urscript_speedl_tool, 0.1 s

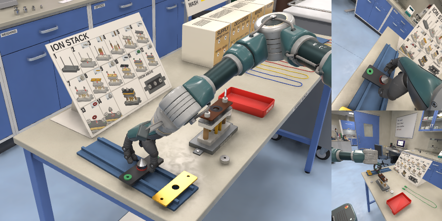R -61 594 762, -1 100 0, -78 0 63, 51, tips 15 14 124, 24 79 125, 7 80 125, -10 41 64, -21 39 59. Base. Camera 636, 0 50 87, 100 0 0

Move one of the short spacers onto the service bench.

speedl(in_tool([-0.079, -0.015, -0.138, 0.00, 0.00, 0.00]), a=5)
rq_move(119)
set_thumb([0.000, 0.000, 0.000])
set_index([0.000, 0.000, 0.000])
set_middle([0.000, 0.000, 0.000])
set_ring([0.000, -0.001, 0.010])
set_little([0.000, 0.000, 0.000])
set_base([0.000, 0.000, 0.00])
